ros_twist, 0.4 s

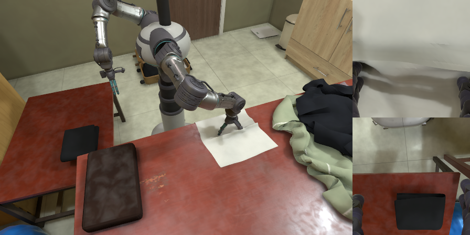R 273 39 861, 0 0 -100, 0 100 0, 83, tips 0 -50 96, 8 49 97, -8 49 97. L -169 397 750, 0 0 -100, 100 2 0, 83, tips 0 49 96, 8 -49 97, -8 -49 96. Camera 167 888 1472, -14 -66 -74, -95 29 -8

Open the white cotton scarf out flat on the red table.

right_twist: {linear: {x: 0.000, y: 0.000, z: 0.000}, angular: {x: 0.00, y: 0.00, z: 0.00}}
right_gripper: {position: 0.083}
right_thumb: {thumb_x: 0.000, thumb_y: 0.000, thumb_z: 0.000}
right_index: {index_x: 0.000, index_y: 0.000, index_z: 0.000}
right_middle: {middle_x: 0.000, middle_y: 0.000, middle_z: 0.000}
left_twist: {linear: {x: 0.006, y: 0.140, z: -0.001}, angular: {x: -0.02, y: 0.00, z: -0.11}}
left_gripper: {position: 0.073}
left_thumb: {thumb_x: 0.000, thumb_y: 0.003, thumb_z: -0.002}
left_index: {index_x: 0.000, index_y: 0.000, index_z: 0.000}
left_middle: {middle_x: 0.000, middle_y: 0.000, middle_z: 0.000}
